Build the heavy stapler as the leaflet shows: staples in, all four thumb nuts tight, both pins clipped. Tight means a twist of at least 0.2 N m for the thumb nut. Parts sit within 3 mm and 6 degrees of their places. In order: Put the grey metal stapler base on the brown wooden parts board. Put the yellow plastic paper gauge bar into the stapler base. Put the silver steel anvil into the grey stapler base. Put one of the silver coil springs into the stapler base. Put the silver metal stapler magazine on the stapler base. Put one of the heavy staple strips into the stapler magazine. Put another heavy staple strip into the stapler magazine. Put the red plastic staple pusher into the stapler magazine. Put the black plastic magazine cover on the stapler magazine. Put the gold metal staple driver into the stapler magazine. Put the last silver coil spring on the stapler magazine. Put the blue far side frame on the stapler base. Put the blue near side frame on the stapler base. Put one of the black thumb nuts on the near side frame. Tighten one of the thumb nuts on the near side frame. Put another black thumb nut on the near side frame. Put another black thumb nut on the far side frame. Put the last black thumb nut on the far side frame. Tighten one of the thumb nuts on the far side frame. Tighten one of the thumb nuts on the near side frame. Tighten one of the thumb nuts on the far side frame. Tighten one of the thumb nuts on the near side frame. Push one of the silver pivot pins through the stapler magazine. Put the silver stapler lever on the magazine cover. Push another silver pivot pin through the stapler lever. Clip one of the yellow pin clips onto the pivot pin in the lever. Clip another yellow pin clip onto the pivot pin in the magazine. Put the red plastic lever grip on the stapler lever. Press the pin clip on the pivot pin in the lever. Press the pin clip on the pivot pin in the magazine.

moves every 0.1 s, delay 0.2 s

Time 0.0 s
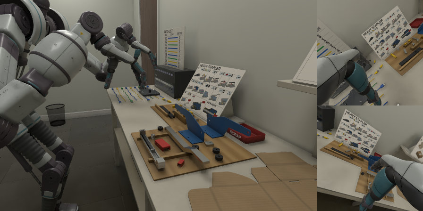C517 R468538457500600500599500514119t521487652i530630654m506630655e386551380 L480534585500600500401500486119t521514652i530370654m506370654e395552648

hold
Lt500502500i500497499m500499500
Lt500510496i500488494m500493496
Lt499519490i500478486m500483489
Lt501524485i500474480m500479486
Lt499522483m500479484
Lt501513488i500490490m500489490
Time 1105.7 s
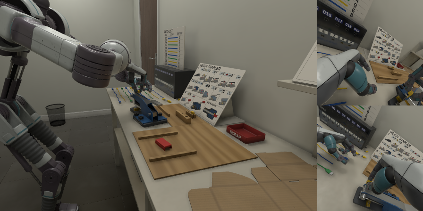C517 R474563541500600503591499541000t521545653i524572654m509555583e453515412 L480573581528544415405500469034t521480653i521405654m509445593e355515686

Rt500497500m500500503
Rt500497500m500500506
Ri500501500m500500506
Ri500501500m500500506
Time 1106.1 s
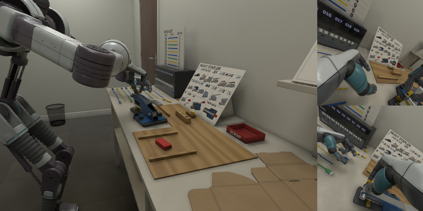C517 R474563541500600503591499541000t521543653i524574654m509555583e453515412 L480573581528544415405500469034t521480653i521405654m509445593e355515686

Rm500499504
Rm500500503
Rm500500502
hold
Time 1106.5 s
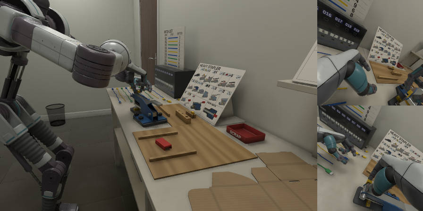C517 R474563541500600503591499541003t521541653i524575655m509554591e453515412 L480573581528544415405500469034t521480653i521405654m509445593e355515686

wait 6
Rt500502500i500499500
hold
Rt501505499i501496499m500500497
Rt500501500i500499500m499500500
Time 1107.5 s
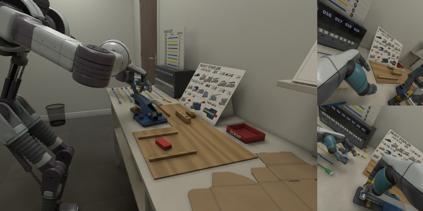C517 R474563541500600503591499541002t521542653i524575655m509554593e453515412 L480573581528544415405500469034t521480653i521405654m509445593e355515686

hold
Rt500503499i500498499m500500499
Rt501506498i501495498m500500496
hold
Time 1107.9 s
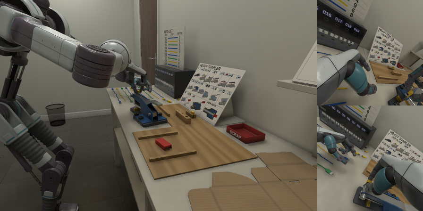C517 R474563541500600503591499541000t522544653i524573654m508554592e453515412 L480573581528544415405500469034t521480653i521405654m509445593e355515686

Rm500500496
Rt500504499m500500496
R500499500
R500498500m500500496
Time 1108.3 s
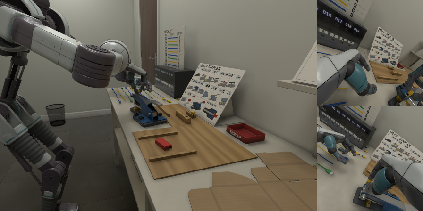C517 R474563541500600503591499541000t522546652i525572654m508554587e453515412 L480573581528544415405500469034t521480653i521405654m509445593e355515686

R500497500m500500496
R500497501
R500497501m500500496
R500497501
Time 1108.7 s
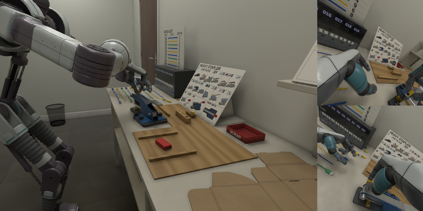C517 R474562541500600503591499541000t522546652i525572654m508555582e453514412 L480573581528544415405500469034t521480653i521405654m509445593e355515686

R500497500
Rm500501499
R500498499
hold
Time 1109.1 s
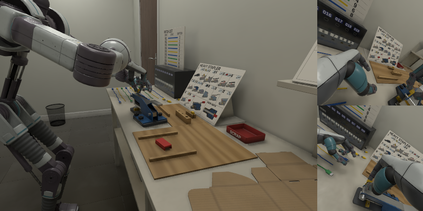C517 R474561541500600503591499541000t522546652i525572654m509555579e453514413 L480573581528544415405500469034t521480653i521405654m509445593e355515686

hold
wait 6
R500501500
Re502497500
R500501501
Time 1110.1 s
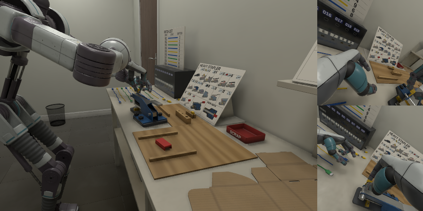C517 R474560541500600503591499541000t522546652i525572654m509556579e453514412 L480573581528544415405500469034t521480653i521405654m509445593e355515686

R500501501
R500502500
R500503499
hold
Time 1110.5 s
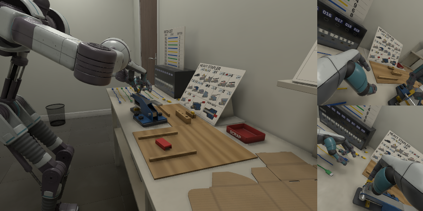C517 R474561541500600503591499541000t522546652i525572654m509556579e454513413 L480573581528544415405500469034t521480653i521405654m509445593e355515686

R500502500
R500502500
hold
R500502500
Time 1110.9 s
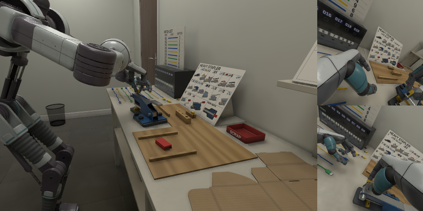C517 R474562541500600503591499541000t522546652i525572654m509556579e454513412 L480573581528544415405500469034t521480653i521405654m509445593e355515686

R500502501
hold
hold
R500500500t501503500i500498500
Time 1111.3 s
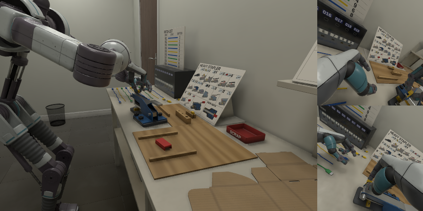C517 R474563541500600503591499541000t522546652i525571653m509556579e454514413 L480573581528544415405500469034t521480653i521405654m509445593e355515686

hold
Ri500497500
Rt501503499i500496499
hold
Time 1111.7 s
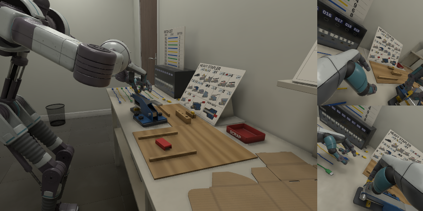C517 R474563541500600503591499541000t522547652i524571654m509556579e454514413 L480573581528544415405500469034t521480653i521405654m509445593e355515686

Ri500497499
Rm500500501
Rm500500502
hold
hold
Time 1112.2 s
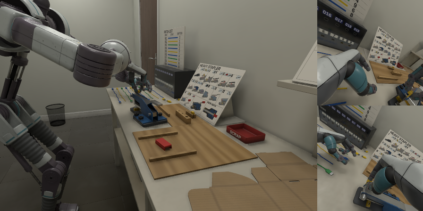C517 R474563541500600503591499541000t522547652i524570654m509556580e454514413 L480573581528544415405500469034t521480653i521405654m509445593e355515686

hold
hold
R500501499
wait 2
R500500499
hold
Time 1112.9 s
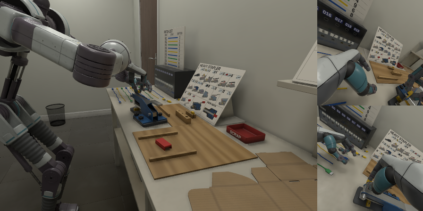C517 R474563541500600503591499541000t522547652i524570654m509556581e453514412 L480573581528544415405500469034t521480653i521405654m509445593e355515686

hold
hold
Rt500502500i500498500
Rt499500500i500499500
Rt500499500i500501500
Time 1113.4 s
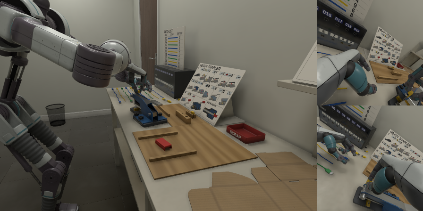C517 R474563541500600503591499541000t522547652i524570654m509556581e453514412 L480573581528544415405500469034t521480653i521405654m509445593e355515686

R499499500
Rt501499500i500501500
Ri500501500
hold
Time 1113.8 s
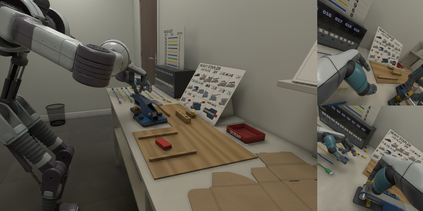C517 R474563541500600503591499541000t522546653i524572654m509556581e453514412 L480573581528544415405500469034t521480653i521405654m509445593e355515686

hold
R500499500t500498500m500499503
R499498500t499497500i499501500m500499507
R499497500t499497500i499502500m500499509
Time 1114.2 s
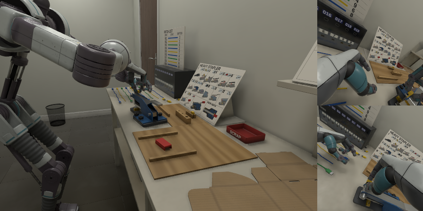C517 R473563541500600503591499541000t522545653i524572654m509556581e453514412 L480573581528544415405500469034t521480653i521405654m509445593e355515686

R500497499
Rt500498501i500502501m500500505
R500499500m500500503
R500499500
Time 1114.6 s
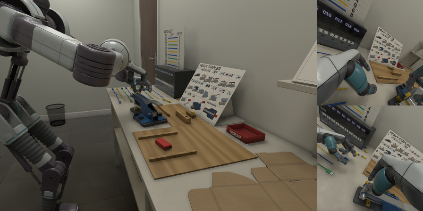C517 R473562541500600503591499541001t522542653i524574654m509554589e453514412 L480573581528544415405500469034t521480653i521405654m509445593e355515686

Rm500500501
Rm500500501
hold
hold
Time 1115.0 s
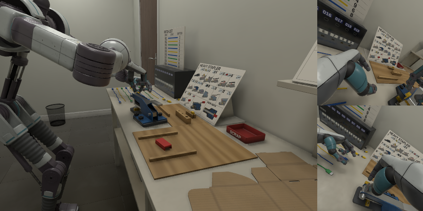C517 R473561541500600503591499541004t522541654i524575655m508554593e453513412 L480573581528544415405500469034t521480653i521405654m509445593e355515686

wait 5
R501499501
R502498501
R504497502
R505497504
R506498505
R507499505
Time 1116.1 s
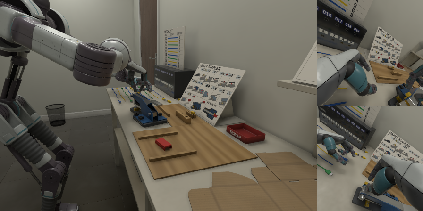C517 R474561541500600503591499541004t522541654i524575655m508554593e454513412 L480573581528544415405500469034t521480653i521405654m509445593e355515686

R508500504
R507501504
hold
R501502501
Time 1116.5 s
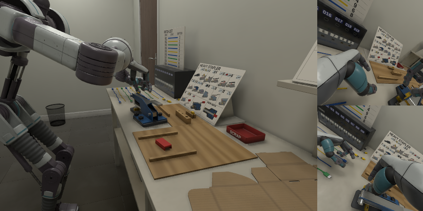C517 R477560543500600503591499541004t522541654i524575655m508554593e455513414 L480573581528544415405500469034t521480653i521405654m509445593e355515686

R500502500
R500502500
R500502500
hold
